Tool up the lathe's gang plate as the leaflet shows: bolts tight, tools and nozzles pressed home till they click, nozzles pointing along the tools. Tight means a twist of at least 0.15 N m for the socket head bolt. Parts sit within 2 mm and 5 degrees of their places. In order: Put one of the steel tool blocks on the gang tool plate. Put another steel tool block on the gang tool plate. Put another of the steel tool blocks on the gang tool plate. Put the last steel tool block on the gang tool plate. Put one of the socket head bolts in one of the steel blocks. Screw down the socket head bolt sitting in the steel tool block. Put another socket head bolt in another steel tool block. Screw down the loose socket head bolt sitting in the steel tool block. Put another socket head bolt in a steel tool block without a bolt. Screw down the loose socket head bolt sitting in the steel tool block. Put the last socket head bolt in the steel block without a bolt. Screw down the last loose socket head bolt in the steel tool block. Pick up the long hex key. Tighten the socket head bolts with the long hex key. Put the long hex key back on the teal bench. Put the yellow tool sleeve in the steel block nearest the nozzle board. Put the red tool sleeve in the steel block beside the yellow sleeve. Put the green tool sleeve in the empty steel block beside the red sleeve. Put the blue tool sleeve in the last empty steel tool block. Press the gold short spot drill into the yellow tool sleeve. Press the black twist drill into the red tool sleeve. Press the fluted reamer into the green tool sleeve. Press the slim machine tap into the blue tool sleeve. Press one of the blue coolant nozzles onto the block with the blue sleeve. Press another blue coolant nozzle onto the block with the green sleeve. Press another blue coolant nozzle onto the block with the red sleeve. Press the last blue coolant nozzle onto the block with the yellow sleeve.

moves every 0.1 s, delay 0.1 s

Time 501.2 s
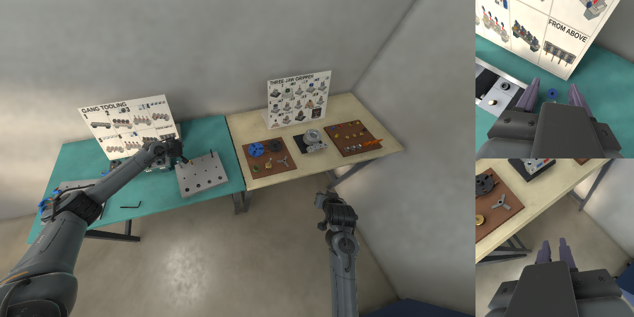C560 R600675305526579556595489471020e573652187 L414680377460571558583500556058e390615273 E515560

L500516501
L500516500
L500516500
L501515499
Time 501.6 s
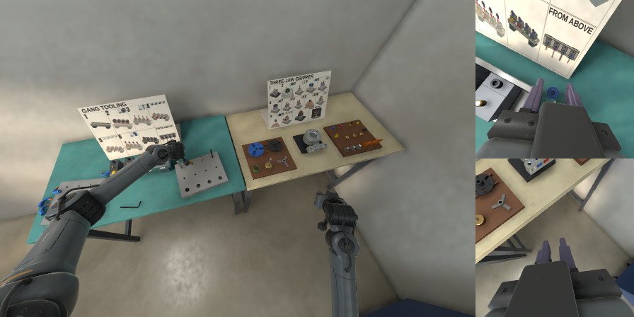C560 R600675305526579556595489471020e573652187 L414686377460571558583500556044e392616274 E515560

L501513500
L500510500
L499506500
L500503500
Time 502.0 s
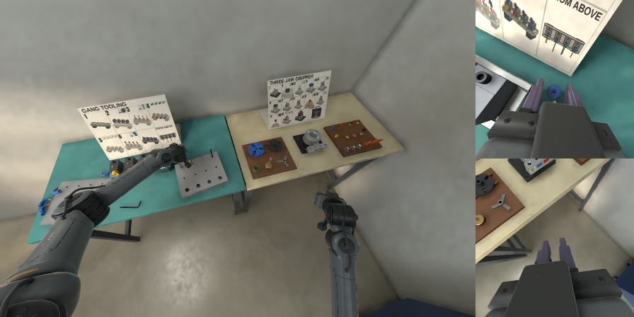C560 R600675305526579556595489471020e573652187 L414692377460571558583500556044e394617274 E515560

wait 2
L500500500500500500460
L500500500500500500460
L500500500500500500460
hold
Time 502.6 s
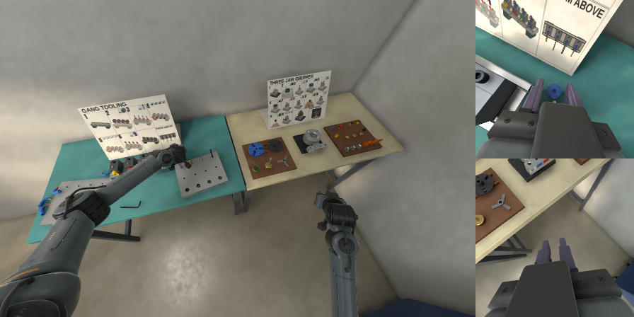C560 R600675305526579556595489471020e573652187 L414693377460571558583500556044e394618274 E515560

L500500500500500500461
hold
hold
hold
L500488500
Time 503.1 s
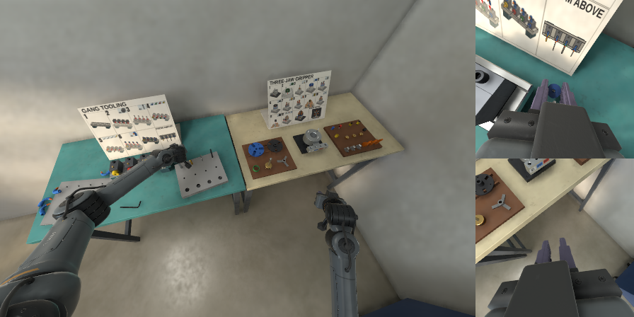C560 R600675305526579556595489471020e573652187 L414693377460571558583500556027e394618274 E515560

L500474500e490492499
L499460501e488490499
L499451501
L500448499500501501500
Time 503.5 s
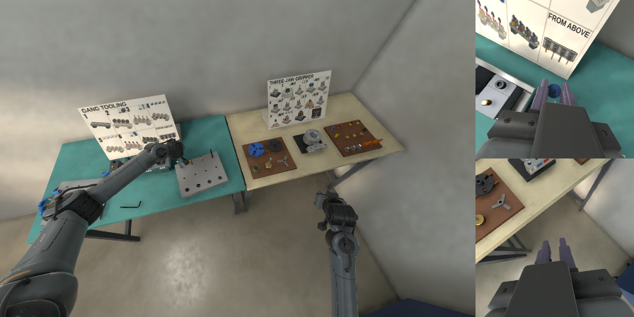C560 R600675305526579556595489471020e573652187 L414680377460571558583500556027e391615274 E515560

L500451496498503503500
L502463488494511509500
L504478480491520515500e490493496
L503489476489523518500
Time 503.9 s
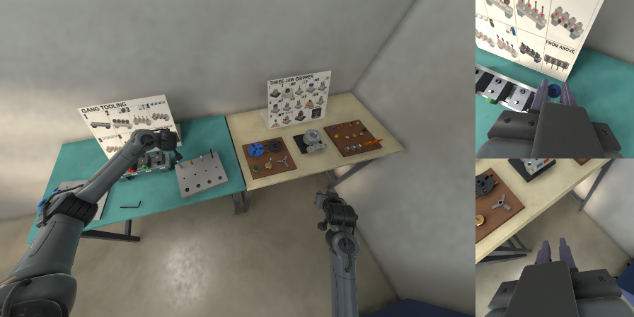C560 R600675306526579556595489471020e573652187 L415661373461571559589511545027e388614272 E515560

L502493476488524518500
L503496478488524518500
L502499479489524518500
L501501481490523518500
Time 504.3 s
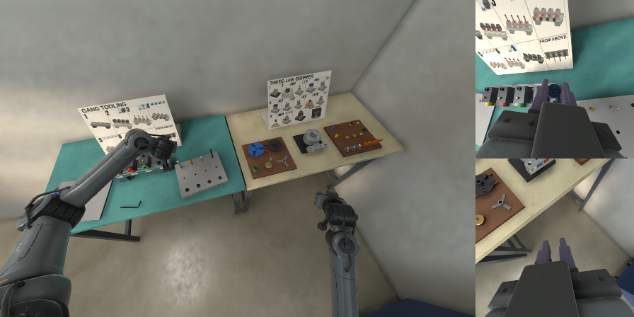C560 R600675305526579556595489471020e573652187 L416659363464571561591541506027e383610270 E515560

L500502483490522516500
L500502487492518513500
L500502489494515512500
L500503488493518514500
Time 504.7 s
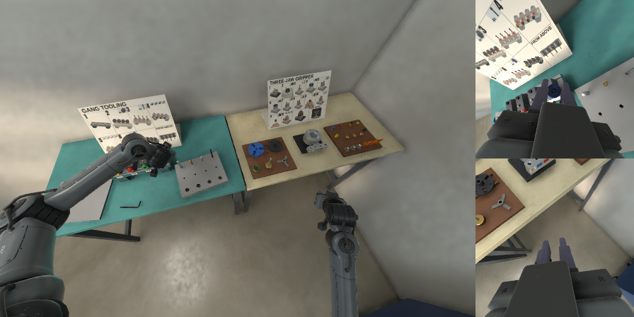C560 R600675305526579556595489471020e573652187 L416659356467571562576559474027e377605267 E515560

L499504486491522517500
L498505485491523518500
L498506486491523518500
L498505488493519515500
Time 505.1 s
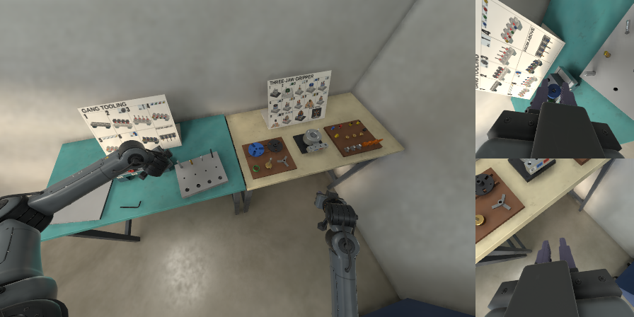C560 R600675305526579556595489471020e573652187 L416662349469571564545570445027e372600265 E515560

L498504491495515512500
L498506490494517513500
L498507489493521516500
L496508488492523518500
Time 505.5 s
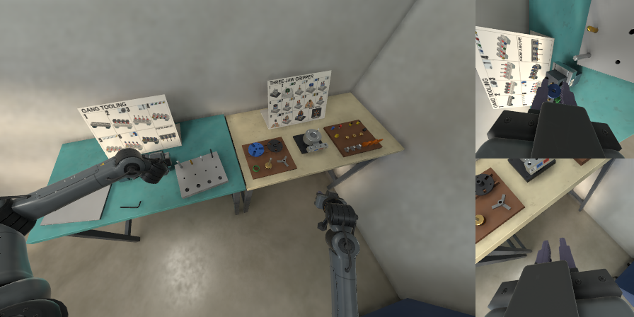C560 R600675305526579556595489471020e573652187 L415664345472571565512570429027e368595262 E515560

L496508488492523518500
L497507490494520517500
L497507492495518514500
L497508492495517514500
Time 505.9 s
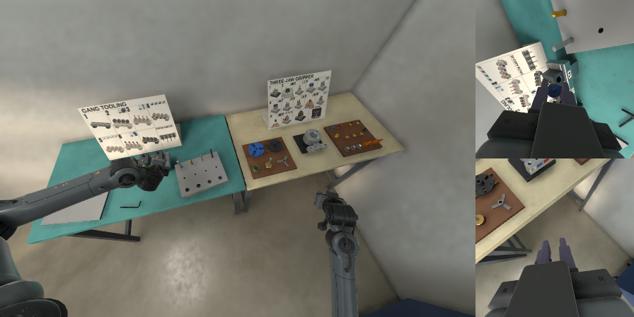C560 R600675305526579556595489471020e573652187 L414668340475571566471559425027e365590259 E515560

L496508492495518515500
L495511492494521517500
L493514493494524519500
L492516494494525520500
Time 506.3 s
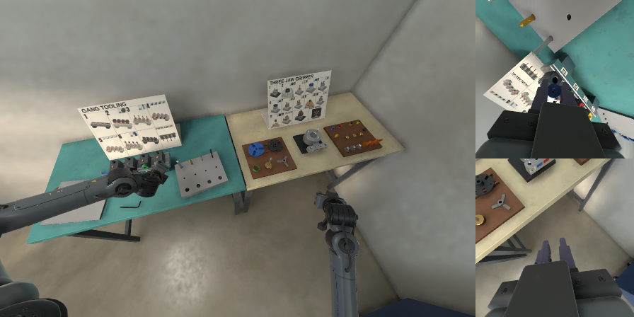C560 R600675305526579556595489471020e573652187 L412673336478571567437541435027e363587256 E515560

L492518495494524520500
L491519496494524520500
L491519497495523520500
L492513502497517514500
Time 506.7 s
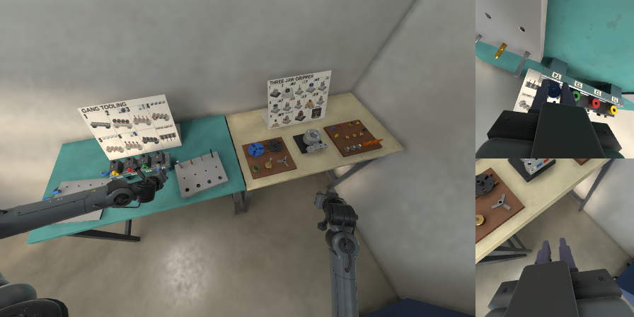C560 R600675305526579556595489471020e573652187 L408681334481571568408512462027e361586254 E515560

L494507507498509507500
L496503507499504504500
L499501504500502502500
hold
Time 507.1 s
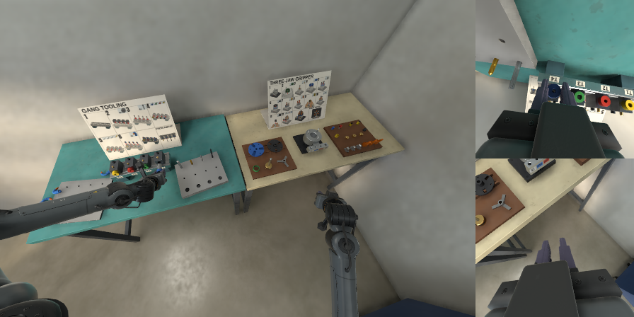C560 R600675305526579556595489471020e573652187 L405684337482571568403500474027e362587254 E515560

hold
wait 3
L499500501
L499500504
L499500505500501500500
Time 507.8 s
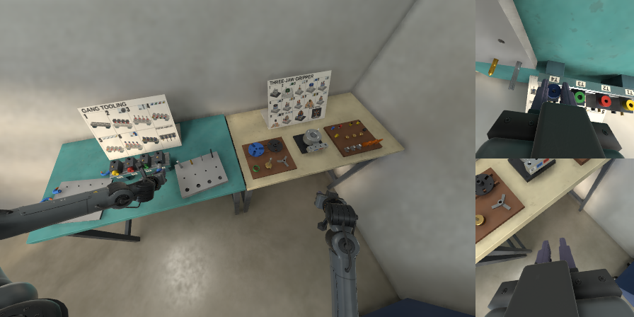C560 R600675305526579556595489471020e573652187 L405684337482571569403500474027e362587254 E515560

L498500505
L497499506
L498499506
L499500506
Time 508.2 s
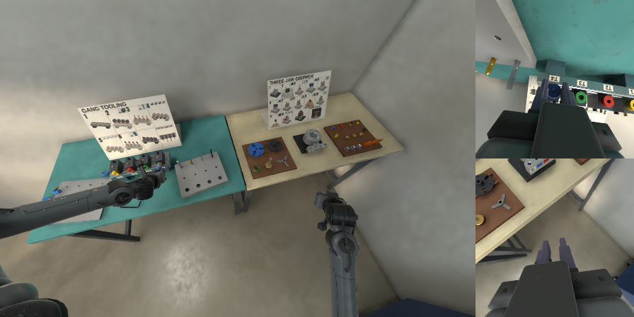C560 R600675305526579556595489471020e573652187 L404684339483571569403500475027e362588255 E515560

L499500505
L498499505
L498499506
L498499506
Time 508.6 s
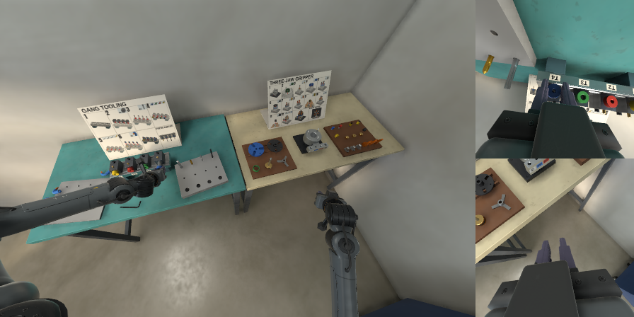C560 R600675305526579556595489471020e573652187 L404684341483571569403500475027e363588255 E515560

L499499506
L499499505
L498500505
L498500506501500501500
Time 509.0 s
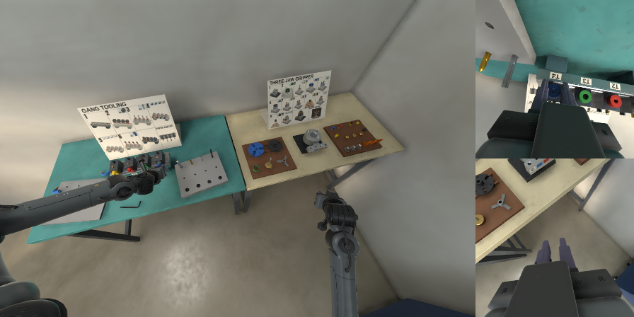C560 R600675305526579556595489471020e573652187 L403684344483571568403500475027e363589256 E515560

L498500506
L499500505
L499499505
L498499505e501498503
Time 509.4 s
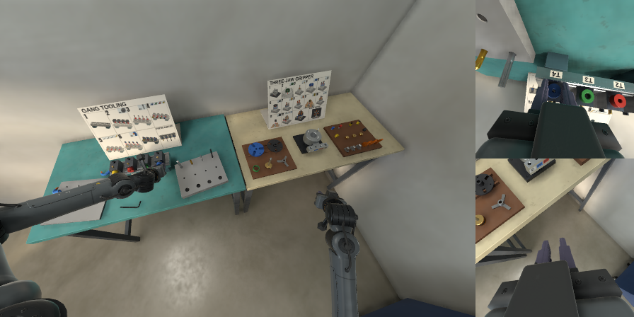C560 R600675305526579556595489471020e573652187 L403684346482570569403500475027e364590257 E515560

L498499505e502498504
hold
L499499503
hold
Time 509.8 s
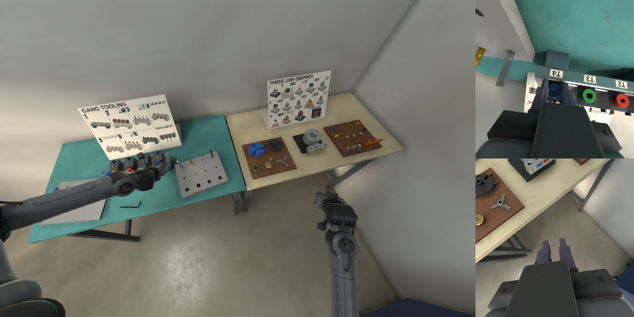C560 R600676305526579556595489471020e573652187 L402685348482570569403500475027e364589258 E515560

hold
L500499501
hold
hold
hold
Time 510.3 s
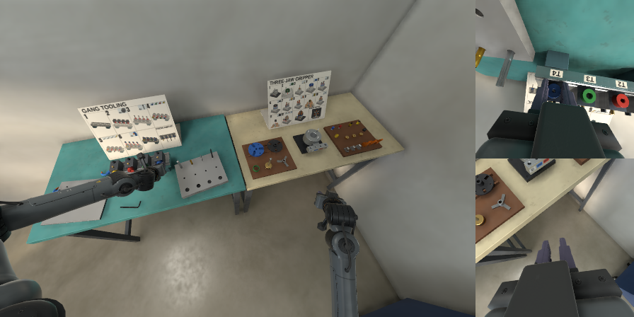C560 R600676305526579556595489471020e573652187 L402685348482570569403500475027e364589258 E515560

L500499501500500500515
hold
hold
hold
hold
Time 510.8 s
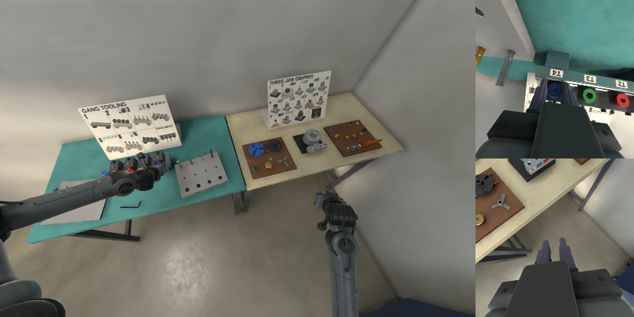C560 R600676305526579556595489471020e573652187 L402684348482570569403500475038e364589258 E515560

L499501500
L500500499
L502492492500500499500
L505484484500499498500
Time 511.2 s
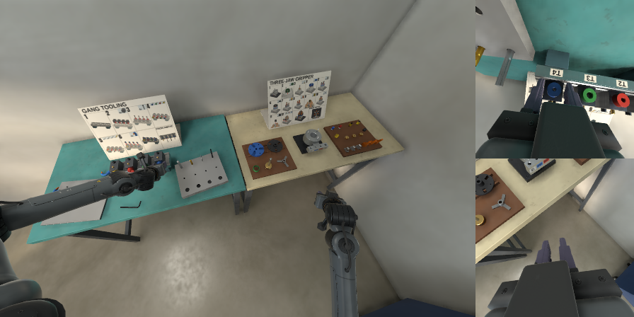C559 R595676306526579556595489471020e568653188 L397685349482570569403500475042e359590259 E515560

L513486482498493489503
L522492485496487479500
L526497490494484474500
L526499494493483472500
